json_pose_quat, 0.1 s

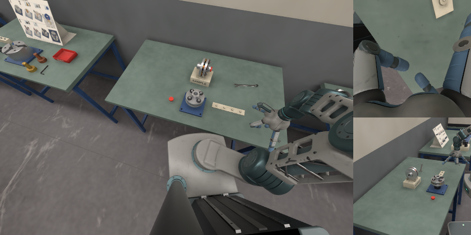R 181 -323 67, 0 1 -100, -3 -100 -1, 23, tips 0 -21 127, 124 0 138, 0 21 127, -124 0 138. Base. Camera 0 158 684, 42 -4 -91, -9 -100 0
{"arm": {"position": [0.181, -0.323, 0.067], "rotation": [0.006, -1.000, 0.017, -0.002], "gripper": 0.023, "thumb": [0.000, -0.021, 0.127], "index": [0.124, 0.000, 0.138], "middle": [0.000, 0.021, 0.127], "ring": [-0.124, 0.000, 0.138]}, "base": [0.000, 0.000, 0.000]}

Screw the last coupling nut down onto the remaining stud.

{"arm": {"position": [0.155, -0.371, 0.055], "rotation": [0.002, -1.000, 0.018, -0.001]}}
